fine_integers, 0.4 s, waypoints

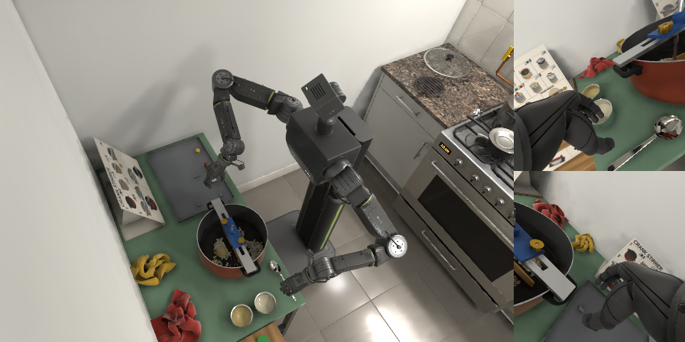R 455 -145 234, 0 0 -100, 100 6 0, 49, tips 12 8 104, 20 70 105, 5 70 105, -8 34 55, -18 33 50. L 371 356 123, 0 -24 -97, -100 0 0, 35, tips 13 -15 105, 18 -63 105, 3 -63 105, -10 -64 102, -24 -66 92. Base. Camera 820 720 1620, -33 -49 -81, -88 48 6
45540,-14530,23424,-21498,-22869,-24,4899,1232,837,10430,2045,6997,10542,539,6995,10532,-822,3407,5509,-1780,3268,4996,37074,35648,12310,20867,-20940,2522,3520,1256,-1518,10469,1754,-6286,10525,332,-6309,10512,-1035,-6389,10185,-2361,-6556,9153,0,0,0

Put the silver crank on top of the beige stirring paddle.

41129,-23638,18377,-21837,-22562,63,4885,1243,843,10432,2040,6993,10545,600,7012,10522,-822,3409,5521,-1781,3237,4975,37076,35608,12318,20879,-20943,2501,3556,1252,-1506,10397,1801,-6249,10502,326,-6349,10538,-1029,-6344,10221,-2355,-6572,9152,14,-14,0
